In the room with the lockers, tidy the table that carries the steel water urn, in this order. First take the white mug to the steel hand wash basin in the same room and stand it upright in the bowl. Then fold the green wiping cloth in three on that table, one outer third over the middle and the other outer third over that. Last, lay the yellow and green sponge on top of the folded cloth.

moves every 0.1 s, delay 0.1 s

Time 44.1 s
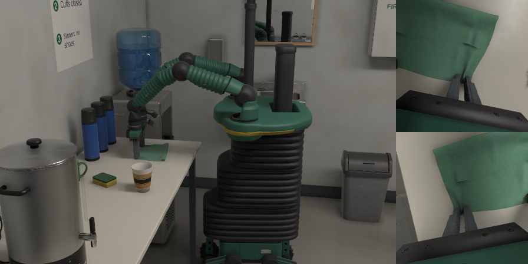C518 R422715838500600500498500400012e485600849 L421715796500600500498500400012e481599778

R501502497 L502502503
R501502498500499499497 L502502503500500499497
R501502498
R501502499500500500497 L501501502500500500497
hold
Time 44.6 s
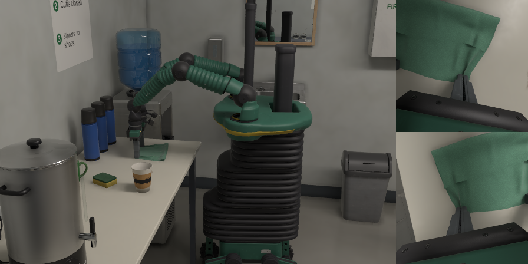C518 R422715837500600500499500400002e485601848 L421715797500600500498500400002e481600779

hold
R502502499500500500505 L501502501500500500505
hold
hold
R501502500
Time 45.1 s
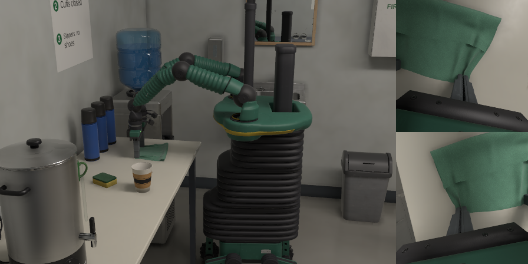C518 R422715837499600501499501400002e485600848 L421715797499600499498499400002e481600779

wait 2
Le500503504
L502502500e502502513
Le503503520
L502502500500500499500e504505523
Le504507524
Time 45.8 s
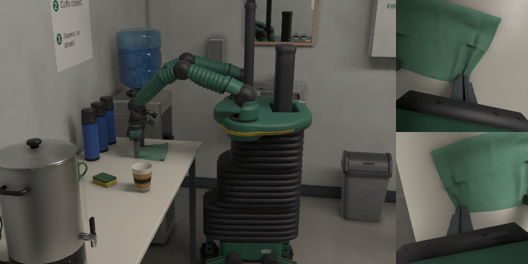C518 R422715837500600501498501400002e485600848 L421715797499600500498500400002e483599786

Le505508524
Le505509523
Re496504509 L501502500
Re494505519
R502503500e494505524
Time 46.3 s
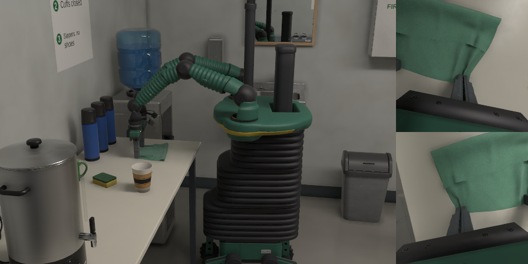C518 R422715837500600501499501400002e484601852 L421715797500600500498500400002e485601794

Re494508526 Le500504503
Re494510527
Re494513526
R501503500e495515526
Re495518526
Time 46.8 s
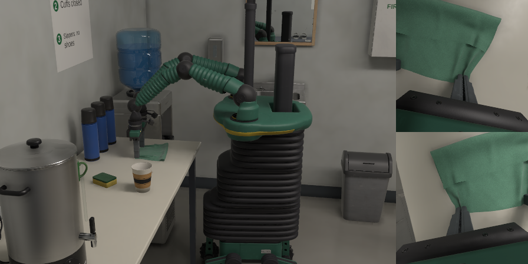C518 R423715837499600501499501400002e482604865 L421715797500600500498500400002e485602795

Re496520525
Re497522525
Re497525523
Re498526521 L501501500
R503498500500500502500e501512518 L503497500500499502500
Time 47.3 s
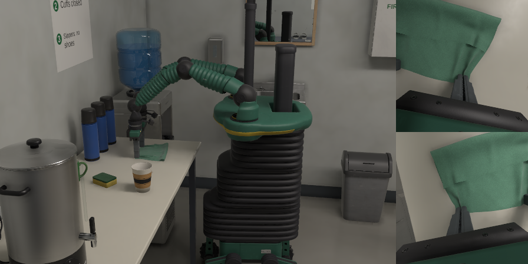C518 R423715837500600501499501400002e481614877 L421715797500600500498500400002e485601795

R505491499500500506500e505493517 L505490500501499506500
R509482499500500511500 L510481500501500511500
R514475498500500515500 L515475500501500515500
R519477499500500518500 L520478500501499518500
R522485498500500519500e518458503 L523485499500499519500
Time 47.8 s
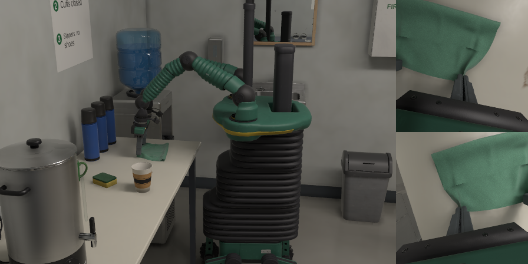C518 R426708836482598501498500400002e487599885 L425708797482598501498501400002e495584795

R524492498501500518500e515465495 L525492499500500519500
R525496499501500518500e511473491 L525496498500500518500
R526499499501500518500 L524499497500500519500
R526502498500500519500 L524501497500500519500e498497489
R523503498500500519500 L524502499500500519500
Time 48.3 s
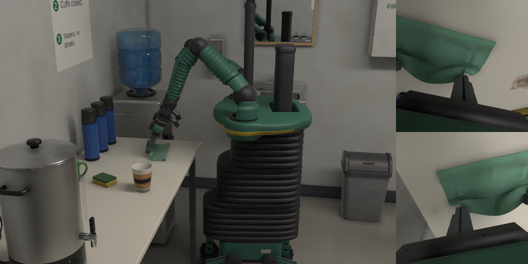C518 R439705837451587502499501400002e492588883 L438705797450587501499500400002e501574790

R521502498500500518500e487528505 L522503500501500518500
R517501498500501515500e486529503 L518502500501500515500
R511500498499501511500e490523499 L513501500501500510500
R506500498500500506500 L507500500500500506500
hold
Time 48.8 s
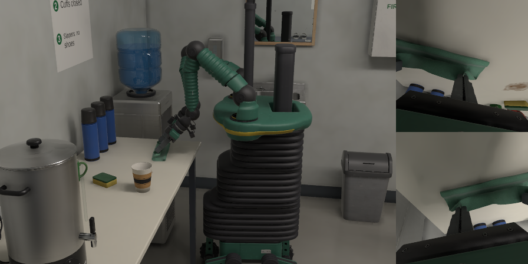C518 R448707836431572501498499400002e487598884 L447706797431572502498501400002e498579793

R501499500
hold
hold
L501499499
hold
R500499499
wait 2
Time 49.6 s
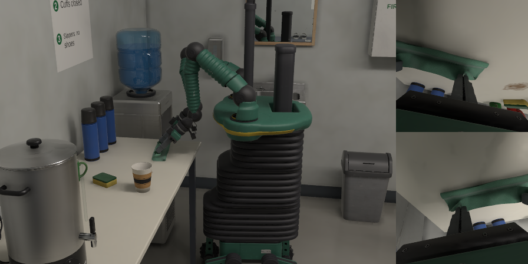C518 R448707836430571501498500400002e487598884 L447707797430571501499500400002e497580794

hold
R502496502500500501513 L501497497500500500513
R503494504500500502500 L502496495
R503495503 L502497496e492500482
R502497501 Le484503468
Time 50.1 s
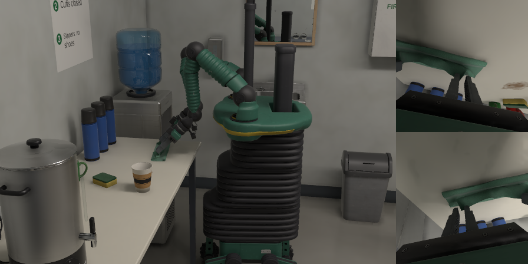C518 R449706837429570501499500400015e487598885 L447706796430571501499500400015e497579791

Le482506461
Le483509460
Le484511459
Le485514457
Le486518456
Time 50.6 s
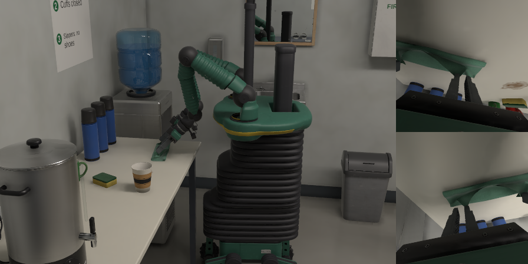C518 R449706837429570501498500400015e487598885 L447706796430571500499500400015e488584770

Le488521455
Le490525456
Le492529454
Le494534454
R501498500500500500511 L501499499500501501511e496536456
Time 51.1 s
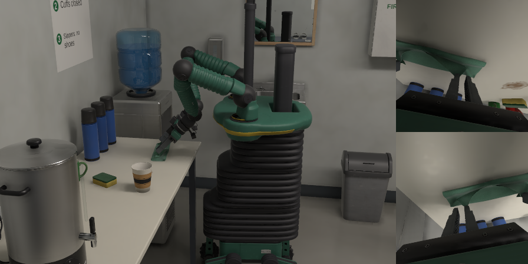C518 R449706837429570501498500400015e487598885 L447706796430571501499500400015e484593752

R502498502 L501498497e500525470
R503498504 L503497496
R505495504500500498500 L505495497501500498500
R508490502500500494500 L508491499500500495500
R512485501500500489500 L512485499500500490500
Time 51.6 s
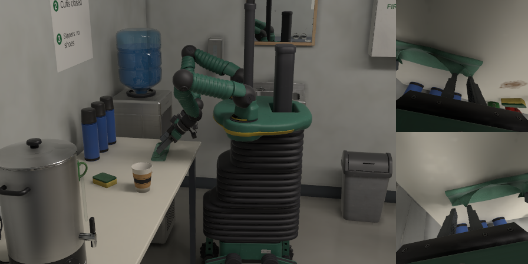C518 R450705838431572501498500400026e488596886 L448705794431573501499500400026e485601739

R516480501500500486500 L517480499500500486500
R518476503500500483500 L518476496499500483500e528455494
R518474506500500482500 L518474493499500481500e534454495
R515473510499500481500 L515473489500500481500e537457496
R512473514499501481500e538466500 L512473486500500481500e535465495
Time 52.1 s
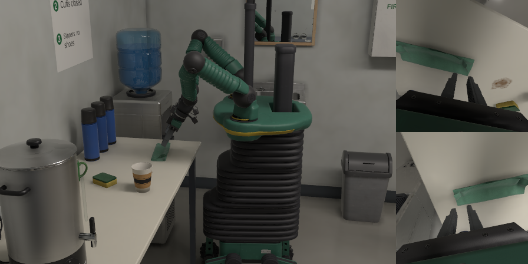C518 R458693841455590502498501400026e506571886 L457693791456590500498499400026e501577736

R510471516499501482500e532479510 L509471484500500481500e530477490
R510470518499500482500e524492522 L509469483500500482500e524490483
R512465522499500482500e522499530 L510464480500500483500e521498476
R514459525499500483500e523501531 L511459477500500484500
R515455528499500486500e526499526 L511456475500501486500
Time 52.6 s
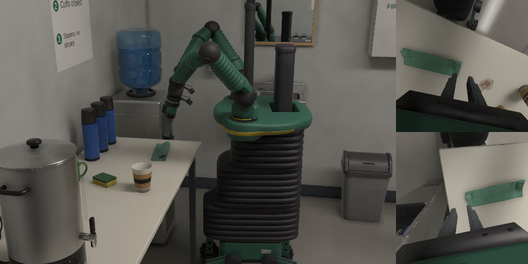C518 R464676851484599501497500400026e521565897 L462676781484599500498500400026e515571727

R515455529499500489500e528498521 L510455474500501489500
R514457529500501492500e526498516 L509457474499500492500
R512460527500501493500 L508460476499500493500e515502487
R509469522500501494500 L506468481499501495500e509504489
R507479515 L504478487500501496500
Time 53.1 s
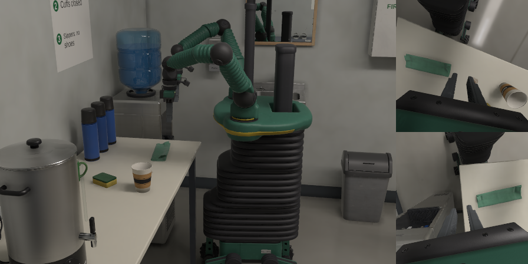C518 R469656864496600500497499400026e533563904 L466656770497600501497500400026e525571720

R504488508500500497500 L502488493
hold
hold
R501499500501500500500
hold
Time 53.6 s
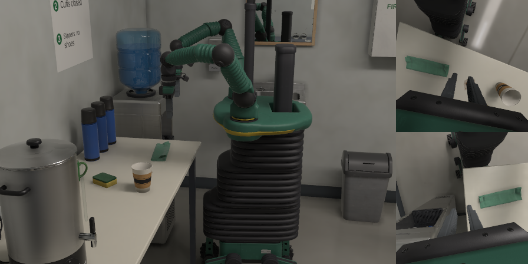C518 R470652867500600500497500400026e536563905 L466652767500600501496501400026e526571718

hold
L500506505
L498515512
R501499501 L495526521500499500500
L492534527
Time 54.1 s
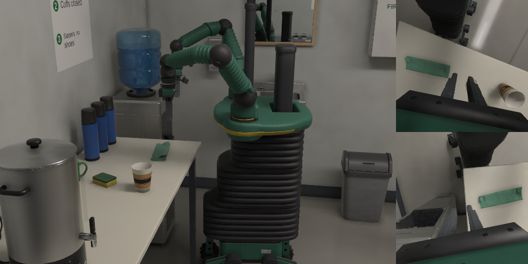C518 R470652867499600500497500400026e536563905 L465659772500600500497500400026e521573720

L492539532
L492541534
L492542534500499501500
L491542534
L491542534
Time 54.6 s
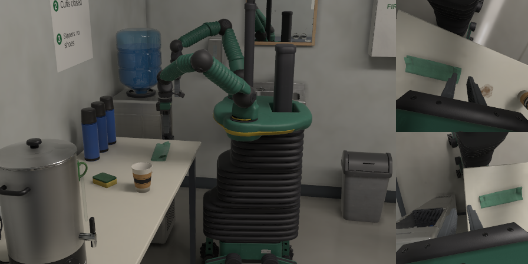C518 R470652867499600500497500400026e536563905 L460681789501600500498500400026e501581730

L491542533500500501500
L492542530
L493541526
L496541515
L499538504
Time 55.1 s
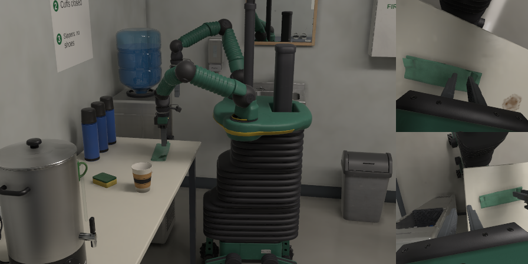C518 R470652867499600500497500400026e536563905 L456704802501600499498499400026e486595743

L500527491
L500515481e501504491
L500505474
L501501472
L500499471
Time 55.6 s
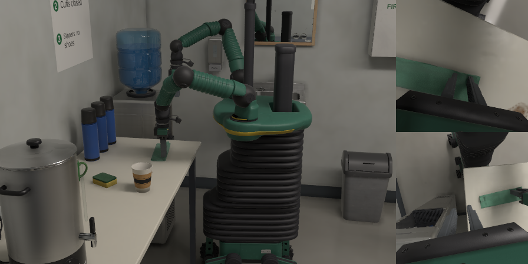C518 R470652867500600500497500400026e536563905 L455712793500600499498499400026e486598738

L500498472
L498492473
L497485474
L495474475
L493467476
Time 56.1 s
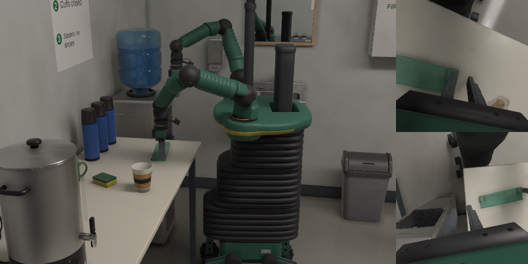C518 R470652867500600500497500400026e536563905 L454707779500600500498500400026e493593729

L493470481
L495479487
L498488494
hold
hold
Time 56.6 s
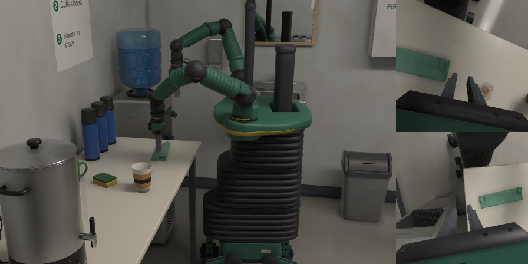C518 R470652867500600500497500400026e536563905 L451697773500600500498500400026e499589725

L501499500
hold
L498498497500498500505
L494497494499495501500
L488494488499492503511
L482492482498488504500
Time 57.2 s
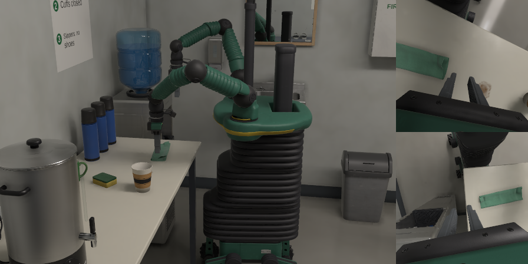C518 R470652867500600500497500400026e536563905 L449697771498600499505499400041e499589725

L477490476498485505511
L474489474497483505500
L474489474497483506511
L475490475497483506500
L475489475497483506510
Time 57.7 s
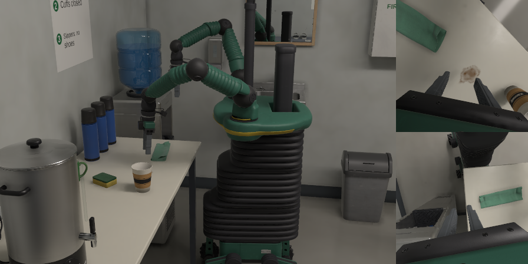C518 R470652867500600500497500400026e536563905 L436692758491599493534496406063e500587725

L475489475497483506500
L475489474497483506511
L474489475497483506500
L475489474497483506511
L475489474497483506500
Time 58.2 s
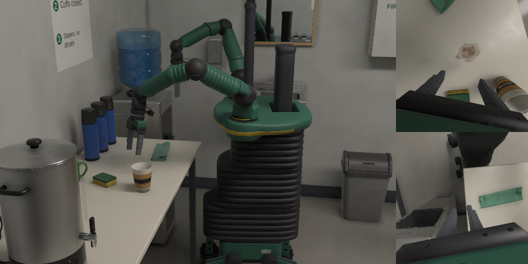C518 R470652867499600500497500400026e536563905 L422687744485598484561496421095e498588727

L474490473497483506511
L472492472497483506500
L471499471498486505504
L471509471498490504500
L473518471
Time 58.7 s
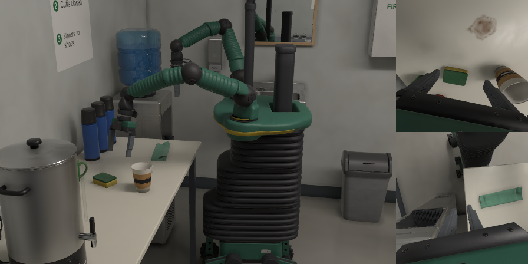C518 R470652867499600500497500400026e536563905 L407686729483596476580499441110e492596730

L474523474499498502500
L479523478
L485518485
L491510492
L497503497
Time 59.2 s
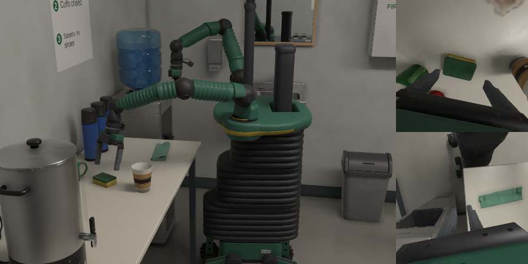C518 R470652867500600500497500400026e536563905 L397697719483595475582500442110e485610732

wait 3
L501498500
hold
hold
L501497501
hold
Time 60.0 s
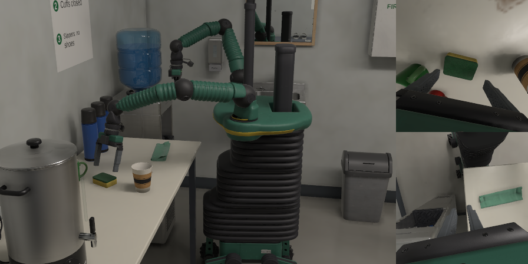C518 R470652867500600500497500400026e536563905 L397697719482595475581500442110e485610732

hold
hold
L499504502500501500500
L497510503
L496517503500501500500
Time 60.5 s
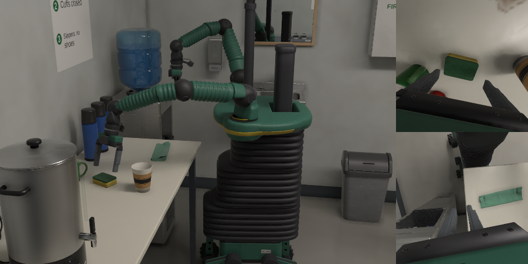C518 R470652867500600500497500400026e536563905 L396699720482595475581500441110e484612733

L497521503500501500500
L499522502500501500500
L500521501
L501518500
L502513500
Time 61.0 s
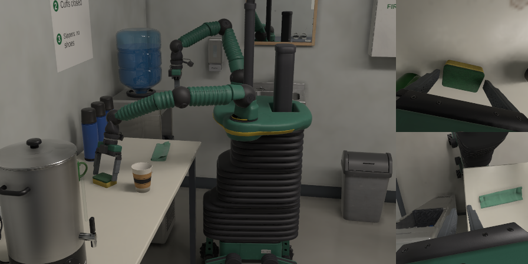C518 R470652867500600500497500400026e536563905 L395710720482595475580500440110e482621735

L501506500
L501501500
hold
L502498500500500500470
hold
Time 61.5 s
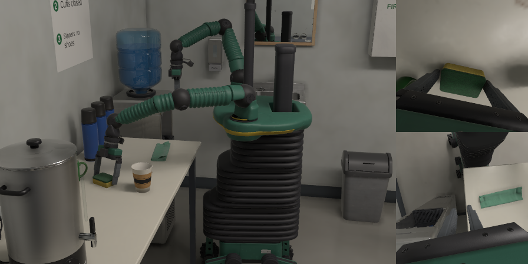C518 R470652867500600500497500400026e536563905 L395712720482595475580500440110e482622735

hold
hold
hold
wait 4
L501490501500501500500
L501479501500502500500
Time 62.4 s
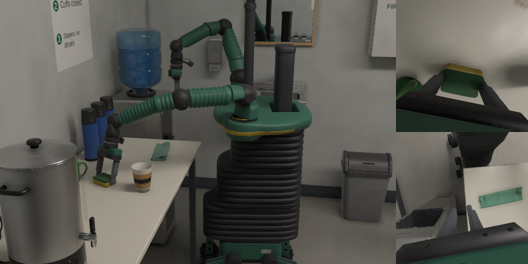C518 R470652867500600500497500400026e536563905 L395712720482595475580500440082e482622735

L501464500500503501500
L502455502500504501500
L506450508500506500500
L511452517500508500500
L519465529500510500500
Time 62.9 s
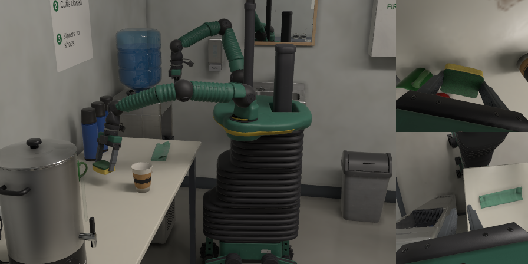C518 R470652867500600500497500400026e536563905 L396692722479595477575500434082e487605731

L525481540500511499500e515466499
L528493546500512499500
L529498548500512499500
L530501548501512499500
L529501548501512499500
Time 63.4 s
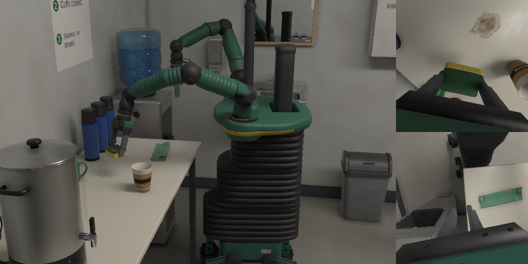C518 R470652867500600500497500400026e536563905 L409686744474595481560500420082e494589731

L529501548501513499500
L529501549500513499500
L530502549500513499500
L529501548501512500500
L529501548501512500500
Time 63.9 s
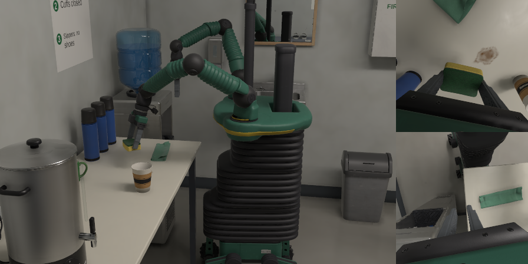C518 R470652867500600500497500400026e536563905 L423687769471595487540500409082e497582737

L530501548501512499500
L530501547500513499500
L529501546500513499500
L529500547500512500500
L529501547500512500500
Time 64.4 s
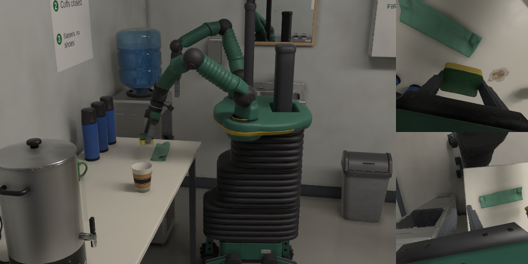C518 R470652867500600500497500400026e536563905 L438688794469595494519500402082e495578746

L529505546501512500500
L527511543501512499500
L519526531500510499500
L511539517500507500500
L505540506501505500500
